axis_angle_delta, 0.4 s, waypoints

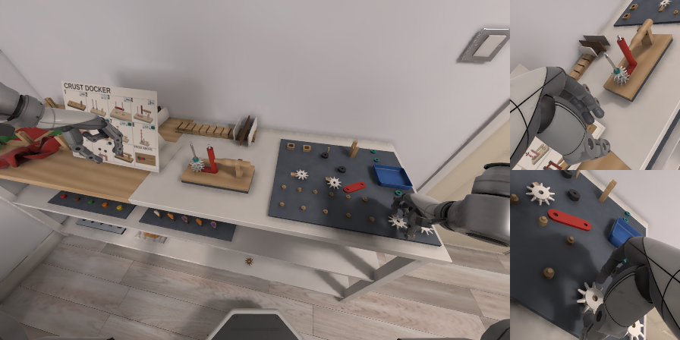R 407 -431 26, 0 0 -100, 98 -18 0, 28, tips 15 20 122, 17 82 124, 7 47 80, -11 43 71. L 511 406 204, 0 0 -100, -78 62 0, 30, tips 15 -28 135, 26 -74 136, 7 -74 135, -11 -44 71. Base. Head 0 46. Camera 134 0 530, 70 0 -72, 0 -100 0

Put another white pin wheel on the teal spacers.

right position: 0.0 0.0 -0.6; rotation: 0.85 0.04 -0.52 0.3; gripper: 2.8; thumb: 0.0 0.1 0.0; index: 0.0 -0.1 0.0; middle: 0.0 0.0 0.0; ring: 0.0 0.0 -0.1
left position: 0.0 0.1 0.0; rotation: -0.33 0.40 -0.85 0.6; gripper: 3.0; thumb: 0.0 0.0 0.0; ring: 0.0 0.0 0.0
base: 0.0 0.0 0.0
head: 0.1 0.0
